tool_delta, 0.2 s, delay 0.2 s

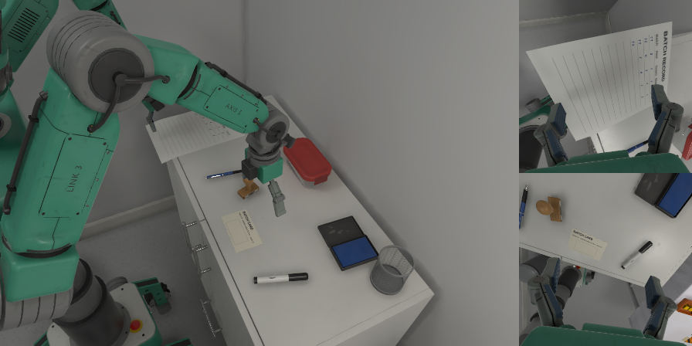R 12 692 572, 0 100 0, 56 0 -83, 116. L -291 830 1016, 34 93 16, 83 -37 40, 116. Base. Camera 1709, 0 73 68, 100 -1 0

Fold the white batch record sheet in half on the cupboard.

R500501500500500500500 L488459487471500500500 B500500500
